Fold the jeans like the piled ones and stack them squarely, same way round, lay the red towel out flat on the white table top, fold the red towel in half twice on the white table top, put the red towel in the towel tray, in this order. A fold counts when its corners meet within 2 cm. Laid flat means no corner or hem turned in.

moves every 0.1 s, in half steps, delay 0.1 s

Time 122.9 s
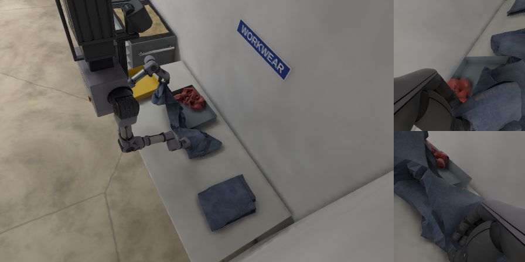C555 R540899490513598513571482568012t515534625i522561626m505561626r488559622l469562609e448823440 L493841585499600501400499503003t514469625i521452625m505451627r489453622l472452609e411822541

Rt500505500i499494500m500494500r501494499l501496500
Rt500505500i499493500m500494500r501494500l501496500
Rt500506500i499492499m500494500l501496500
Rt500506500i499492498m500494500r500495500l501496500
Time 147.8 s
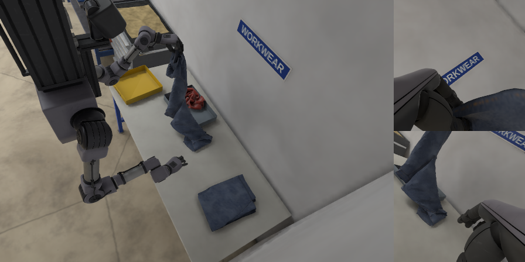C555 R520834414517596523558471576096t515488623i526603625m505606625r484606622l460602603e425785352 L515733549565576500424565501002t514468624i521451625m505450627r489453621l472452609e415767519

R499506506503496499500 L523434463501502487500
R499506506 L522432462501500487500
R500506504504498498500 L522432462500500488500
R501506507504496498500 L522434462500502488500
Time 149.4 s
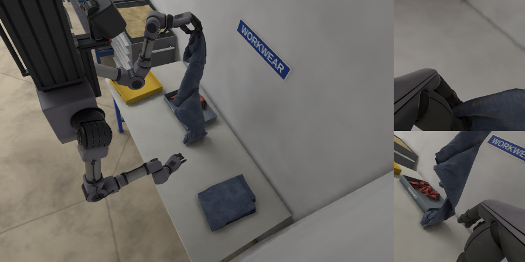C555 R519839421519593532548463580096t515488623i526603625m505606625r484606622l460602603e428785354 L534676519585553497447585503002t514468624i521450626m505450627r489454621l472452609e456744495

R500508516503496499500 L513426473500502491500
R503506515504496498500 L513424473500500491500
R500508516505494499500 L513424473500500491500
R502508517504494498500 L513424473500502491500
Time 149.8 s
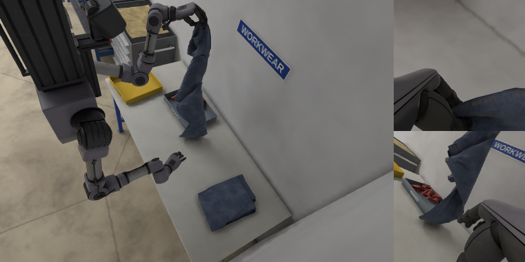C555 R519841425519592535544460580096t515488623i526603625m505606625r484606622l460602603e429786356 L537661514588548496452588503002t514468624i521450626m505450627r489454621l472452609e462733491

R500508516503494499500 L515424474500502488500
R499506518503496499500 L514428476
R501504510503498499500 L509456484501500494500
L501480494
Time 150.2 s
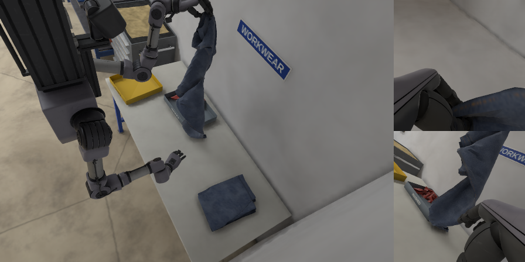C555 R519843428519591538541458581096t515488623i526603625m505606625r484606622l460602603e430787358 L540646508590543495457590504002t514468624i521450626m505450627r489454621l472452609e466722489

R500500500 L500498500499500497500
hold
E500499
E500487
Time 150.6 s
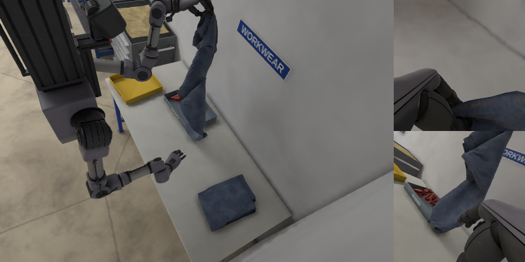C555 R519843429519591538541458581096t515488623i526603625m505606625r484606622l460602603e431787358 L540645508590542495458591503002t514468624i521450626m505450627r489454621l472452609e466721489

E500465
E500446
E500443
E500459
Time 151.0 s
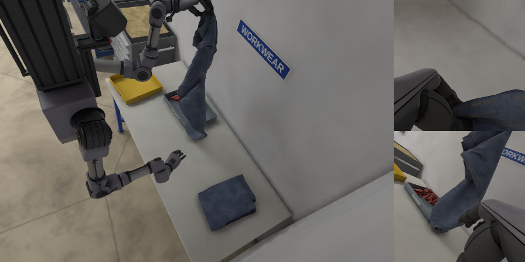C555 R519843429519591538541458581096t515488623i526603625m505606625r484606622l460602603e431787358 L540645508591542495458591503002t514468624i521450626m505450627r489454621l472452609e466721489

hold
hold
hold
hold
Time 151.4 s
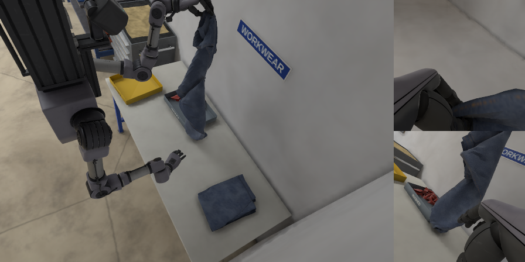C555 R519843429519591538541458581096t515488623i526603625m505606625r484606622l460602603e431787358 L540645508591542495458591503002t514468624i521450626m505450627r489454621l472452609e466721489

hold
hold
hold
hold
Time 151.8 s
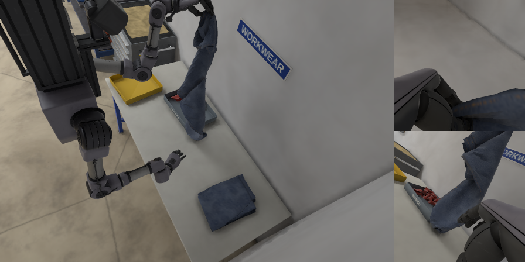C555 R519843429519591538541458581096t515488623i526603625m505606625r484606622l460602603e431787358 L540645508591542495458591503002t514468624i521450626m505450627r489454621l472452609e466721489

L499496502500500500500
hold
hold
L498498499
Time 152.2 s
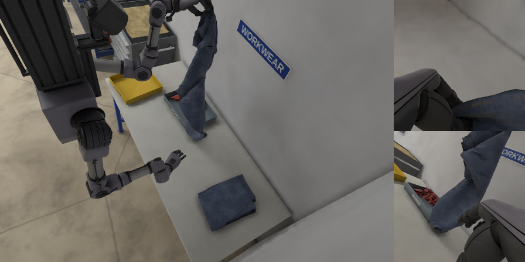C555 R519843429519591538541458581096t515488623i526603625m505606625r484606622l460602603e431787358 L540645508590543495458590503002t514468624i521450626m505450627r489454621l472452609e466721489

hold
hold
hold
hold
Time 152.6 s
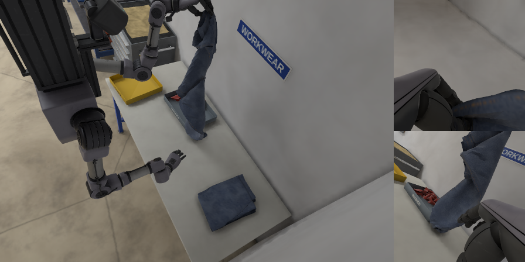C555 R519843429519591538541458581096t515488623i526603625m505606625r484606622l460602603e431787358 L540645508590543495457590503002t514468624i521450626m505450627r489454621l472452609e466721489

hold
hold
hold
hold
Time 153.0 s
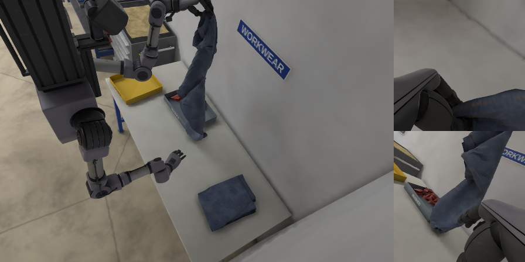C555 R519843429519591538541458581096t515488623i526603625m505606625r484606622l460602603e431787358 L540645508590543495457590503002t514468624i521450626m505450627r489454621l472452609e466721489

hold
hold
hold
hold
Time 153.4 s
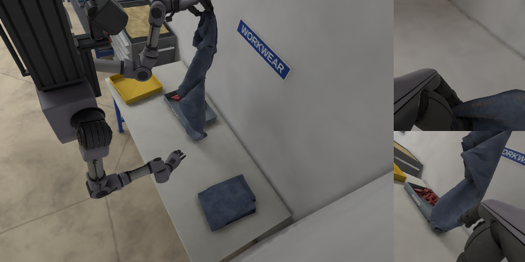C555 R519843429519591538541458581096t515488623i526603625m505606625r484606622l460602603e431787358 L540645508590543495457590503002t514468624i521450626m505450627r489454621l472452609e466721489

hold
hold
hold
hold
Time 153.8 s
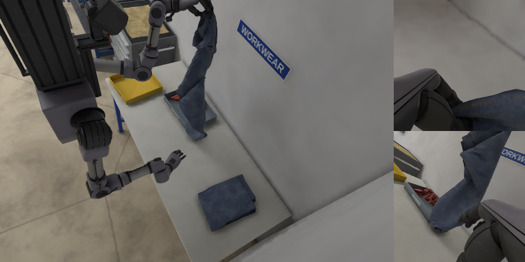C555 R519843429519591538541458581096t515488623i526603625m505606625r484606622l460602603e431787358 L540645508590543495457590503002t514468624i521450626m505450627r489454621l472452609e466721489

hold
hold
hold
hold
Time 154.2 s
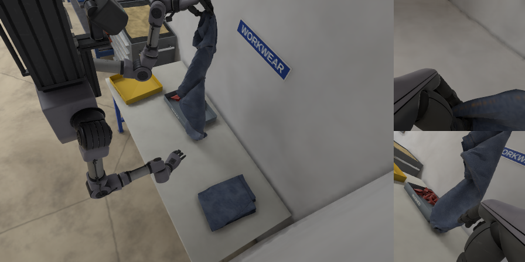C555 R519843429519591538541458581096t515488623i526603625m505606625r484606622l460602603e431787358 L540645508590543495457590503002t514468624i521450626m505450627r489454621l472452609e466721489

hold
hold
hold
hold
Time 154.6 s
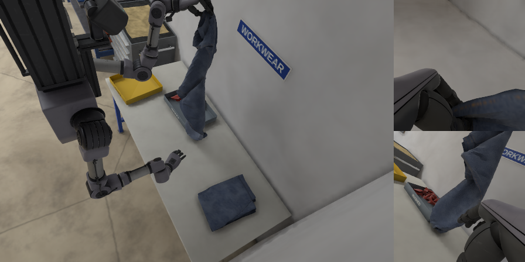C555 R519843429519591538541458581096t515488623i526603625m505606625r484606622l460602603e431787358 L540645508590543495457590503002t514468624i521450626m505450627r489454621l472452609e466721489

hold
R496482523506498497500
R491466548516496493500
R487458559518498492500
R488456558518498492500
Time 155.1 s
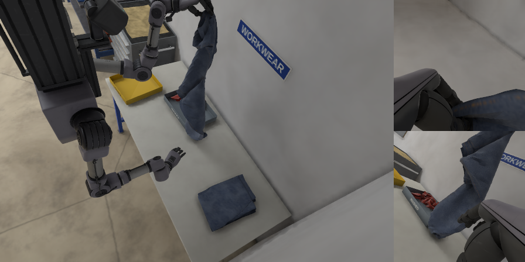C555 R518839434520588543539453579096t515488623i526603625m505606625r484606622l460602603e429787360 L540645508590543495457590503002t514468624i521450626m505450627r489454621l472452609e466721489

R487458559518498492500
R489458560518496492500
R489458560518496492500
R489458560519498490500
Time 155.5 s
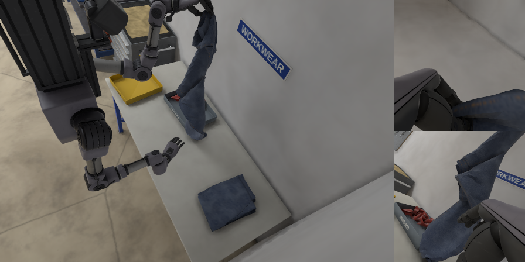C555 R515830446525581554534441573096t515488623i526603625m505606625r484606622l460602603e426787368 L540645508590543495457590503002t514468624i521450626m505450627r489454621l472452609e466721489

R489458560518498492500
R490458559518496492500
R491456560518496492500
R489460556518498492500
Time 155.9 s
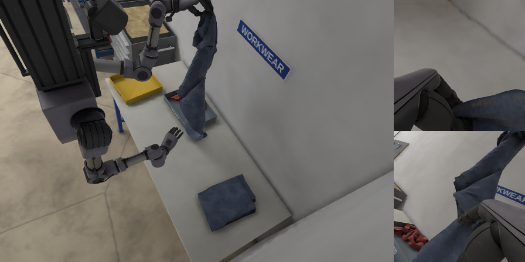C555 R513821459528571564529430565096t515488623i526603625m505606625r484606622l460602603e423787376 L540645508590543495458590503002t514468624i521450626m505450627r489454621l472452609e466721489

R494476535512498495500
R498492512
R502498501
hold
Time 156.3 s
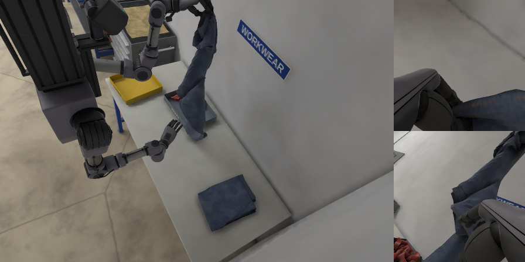C555 R512815467530564570525424559096t515488623i526603625m505606625r484606622l460602603e423787382 L540645508590543495458590503002t514468624i521450626m505450627r489454621l472452609e466721489

hold
hold
hold
hold
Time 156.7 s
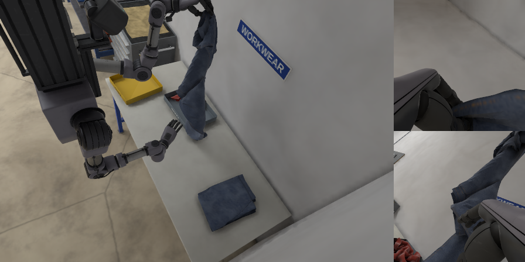C555 R512815467530564570525424559096t515488623i526603625m505606625r484606622l460602603e423787382 L540645508590543495457590503002t514468624i521450626m505450627r489454621l472452609e466721489

hold
hold
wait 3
R511496485503504511500
R522492469506508522500
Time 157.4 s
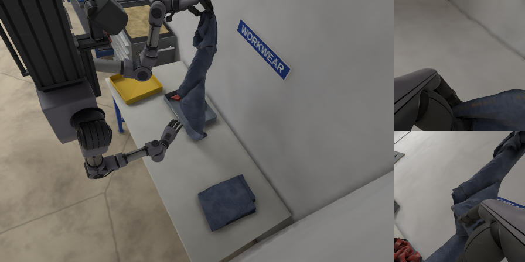C555 R512815466529565571528424558096t515488623i526603625m505606625r484606622l460602603e423787381 L540645508590543495457590504002t514468624i521450626m505450627r489454621l472452609e466721489

R529488461508508526500
R529486466507508525500
R527488465507508525500
R527488465507508525500
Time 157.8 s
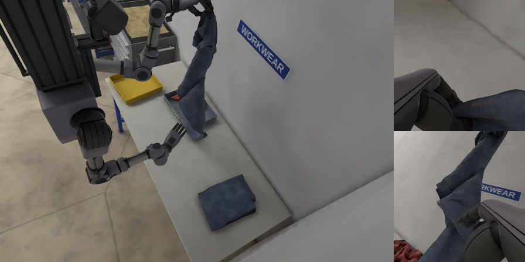C555 R517813459522565572543427553096t515488623i526603625m505606625r484606622l460602603e426788375 L540645508590543495457590503002t514468624i521450626m505450627r489454621l472452609e466721489

R528490463506508526500
R526490466507510525500
R527488465507510525500
R527488465507508525500
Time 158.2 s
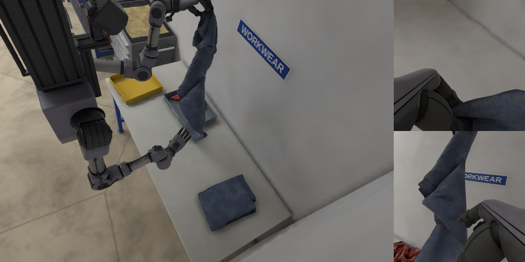C555 R522811451514565575559434546096t515488623i526603625m505606625r484606622l460602603e430788369 L540645508590543495458590503002t514468624i521450626m505450627r489454621l472452609e466721489

R530488464506508526500
R530490464506510526500
R528490470507510525500
R531488478507508525500
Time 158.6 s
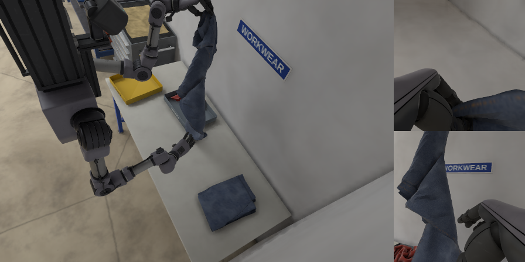C555 R528808444507563577573444539096t515488623i526603625m505606625r484606622l460602603e434788361 L540645508590543495457590503002t514468624i521450626m505450627r489454621l472452609e466721489

R536486486506508526500
R539486492507508527500
R540486495508510526500
R540486495507510525500
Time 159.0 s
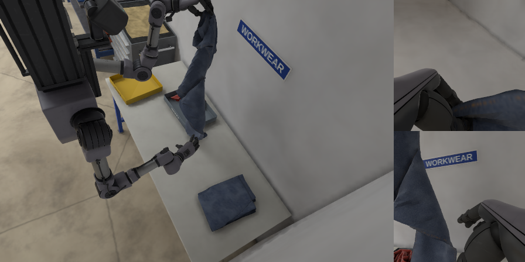C555 R535806441499559580585458532096t515488623i526603625m505606625r484606622l460602603e440787359 L540645508590543495458590503002t514468624i521450626m505450627r489454621l472452609e466721489

R540486495506508526500
R538488494506508526500
R538486494507508525500
R537488496507510525500
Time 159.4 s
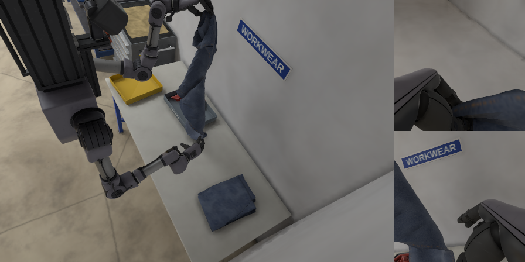C555 R543803440493555583593473525096t515488623i526603625m505606625r484606622l460602603e448787359 L540645508590543495458590503002t514468624i521450626m505450627r489454621l472452609e466721489

R539486497507510525500
R537486496505508524500
R538486494506508526500
R535488495507508525500
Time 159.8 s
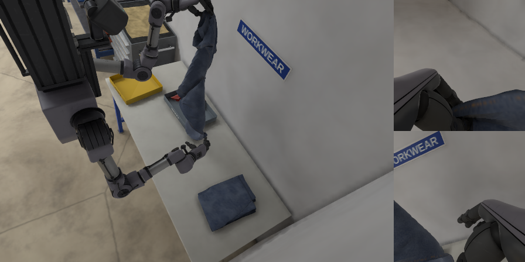C555 R551800438489548587598492517096t515488623i526603625m505606625r484606622l460602603e457785360 L540645508590543495458590503002t514468624i521450626m505450627r489454621l472452609e466721489

R523492497503506515500
hold
R501498503500500500500
hold
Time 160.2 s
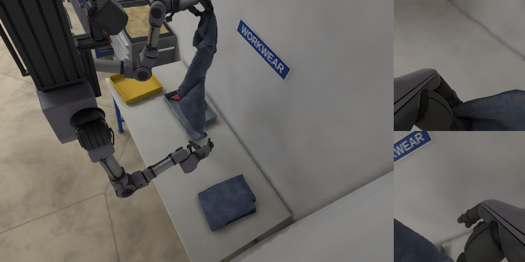C555 R554799438488546588599499515096t515488623i526603625m505606625r484606622l460602603e460784360 L540645508590543495457590503002t514468624i521450626m505450627r489454621l472452609e466721489

R502500501
R503500502
R514500520500494500500
R528498539500486500500
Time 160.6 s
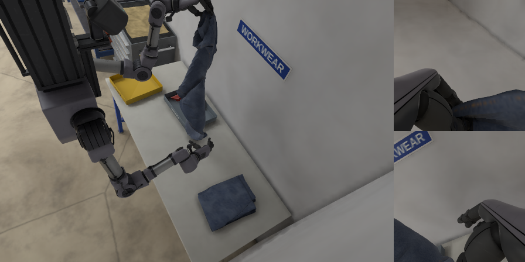C555 R554799439487546588599498515096t515488623i526603625m505606625r484606622l460602603e460784360 L540645508590543495457590503002t514468624i521450626m505450627r489454621l472452609e466721489

R539496550501482498500
R538498547501482498500
R535500548500484500500 L500498500
R536500550500484500500
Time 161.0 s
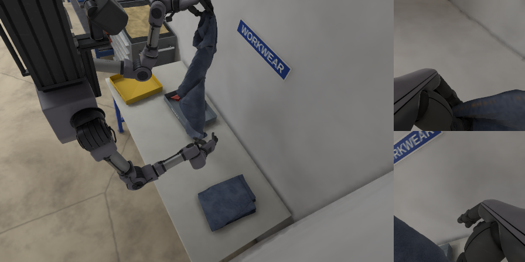C555 R561799448476545586596498527096t515488623i526603625m505606625r484606622l460602603e471782369 L540645508590543495458590503002t514468624i521450626m505450627r489454621l472452609e466721489

R529500551500484500500
R520500550498486499500
R510500556498490499500
R501502558501492498500
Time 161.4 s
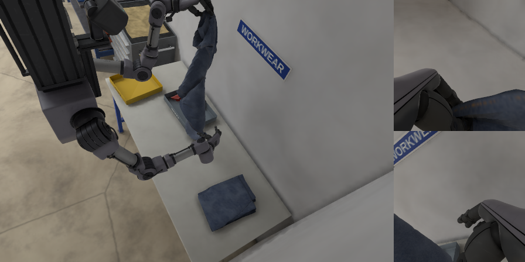C555 R566799459467545583592498538096t515488623i526603625m505606625r484606622l460602603e482776379 L540645508590543495458590503002t514468624i521450626m505450627r489454621l472452609e466721489

R495504557500492500500
R494502559500494500500
R491506557500496500500
R485516551
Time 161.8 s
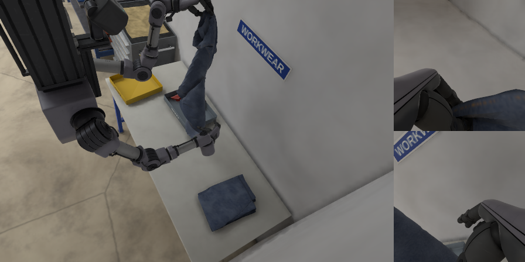C555 R565799471463545581590497543096t515488623i526603625m505606625r484606622l460602603e485773390 L540645508590543495458590503002t514468624i521450626m505450627r489454621l472452609e466721489

R482522547498498499500
R480524546
R478524547500500500500
R478526547
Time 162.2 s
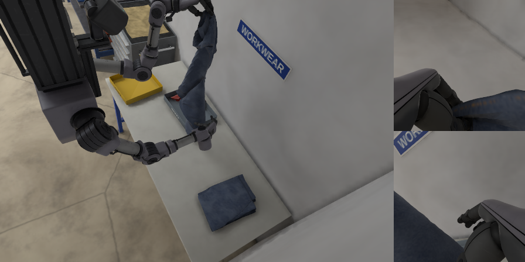C555 R561804481462545581590498544096t515488623i526603625m505606625r484606622l460602603e484771397 L540645508590543495458590503002t514468624i521450626m505450627r489454621l472452609e466721489

R478528547
R480524544
R487516527
R496506511
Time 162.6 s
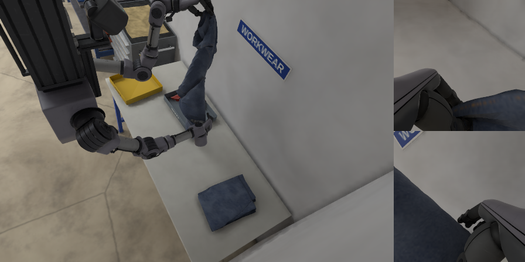C555 R557809491462545581590498544096t515488623i526603625m505606625r484606622l460602603e482770404 L540645508590543495457590503002t514468624i521450626m505450627r489454621l472452609e466721489

hold
hold
Rt500501500i500499500m500498500r500499500l500499501
Rt500505501i500496500m500495500r500496499l501497502
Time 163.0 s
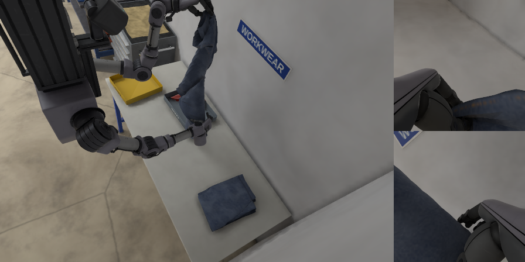C555 R556810491462545581590498544096t515488623i526603625m505606625r484606622l460602603e482770405 L540645508590543495457590503002t514468624i521450626m505450627r489454621l472452609e466721489

Rt500506501i500497500m500494500
Rt500508501i500500499m500494500r500496500l501497501
Rt500507500i500503498m500494500r501495500l501496502
Rt500506500m500494500r501494500l501495502
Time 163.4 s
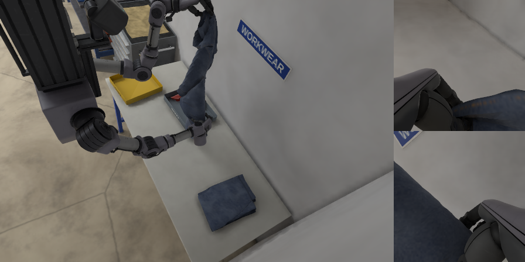C555 R556810491462545581590498544086t515496624i525595627m505599625r484601622l461597606e482770405 L540645508590543495457590503002t514468624i521450626m505450627r489454621l472452609e466721489

Rt499506500i501507498m500494500l501495502
Rt499507500i501508497m500495500r500495500l501497501
Rt500506500m500495500r501494500l500498501
Rt500506500m500495500l501496501
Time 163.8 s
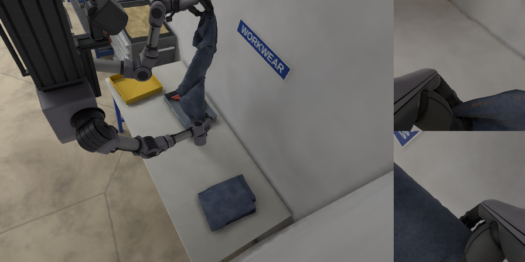C555 R556810491462545581590498544076t515504624i525598627m505592625r485594621l463591608e482770405 L540645508590543495457590503002t514468624i521450626m505450627r489454621l472452609e466721489

Rt500506500m500495500r500495500l502493501
Rt500505500m500495500r500495500l502493501
Rt500505500m500495500r500495500l501495500
Rt500504500m500495500r500495500l501495500
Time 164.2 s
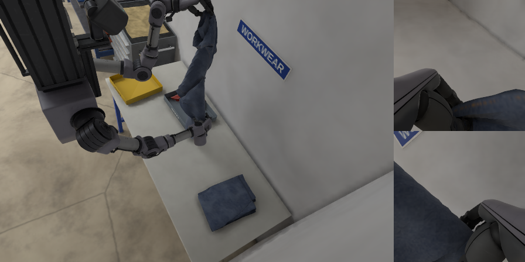C555 R556810491462545581590498544067t515510624i525599626m505585625r486587621l464584609e482770405 L540645508590543495457590503002t514468624i521450626m505450627r489454621l472452609e466721489

Rt500504500m500495500r500495500l501496500
Rt500504500m500495500r500495500l501495500
Rm500495500r500495500l501495500
Rt500503500m500495500r500495500l501496500
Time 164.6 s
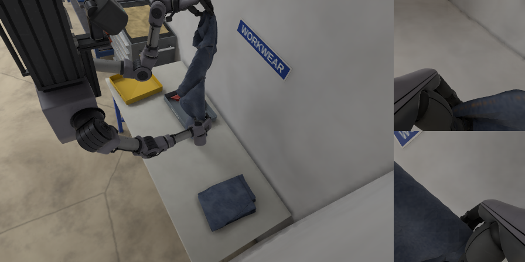C555 R556810491462545581590498544059t515515624i525599626m505579625r486581621l466578609e482770405 L540645508590543495457590503002t514468624i521450626m505450627r489454621l472452609e466721489

Rt500503500m500495500r500495500l501495500
Rt500503500m500495500r500495500l501495500
Rt500503500m500495500r500495500l501495500
Rt500503500m500495500r500495500l501495500
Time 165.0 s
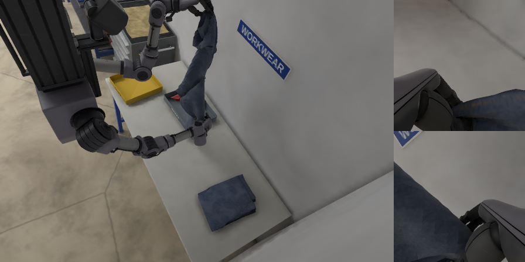C555 R556810491462545581590498544053t515518624i525599626m505573625r487575622l467571609e482770405 L540645508590543495457590503002t514468624i521450626m505450627r489454621l472452609e466721489

Rt500503500m500495500r500495500l501495500
Rt500503500m500495500r500495500l501495500
Rt500503500m500495500r500495500l501495500
Rt500503500m500495500r500495500l501495500
